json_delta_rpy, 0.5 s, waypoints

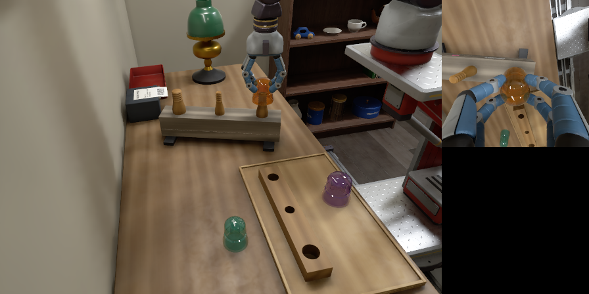R 626 9 179, 0 0 -100, -96 28 0, 30, tips 19 -22 146, 18 24 146, -18 22 146, -18 -23 146. Base. Camera 896 782 566, -15 -79 -59, -98 21 -5

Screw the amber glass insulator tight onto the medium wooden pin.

{"arm": {"position": {"x": -1.2, "y": -0.4, "z": -8.2}, "rotation": {"roll": 0.1, "pitch": 0.4, "yaw": -7.5}, "grip": 0.12, "thumb": {"thumb_x": -1.0, "thumb_y": 11.0, "thumb_z": -4.0}, "index": {"index_x": 3.0, "index_y": -18.8, "index_z": -7.0}, "middle": {"middle_x": 3.0, "middle_y": -15.8, "middle_z": -6.1}, "ring": {"ring_x": 3.0, "ring_y": 18.9, "ring_z": -7.0}}, "base": {"forward": 0.0, "left": 0.6, "turn_left": 0.0}}
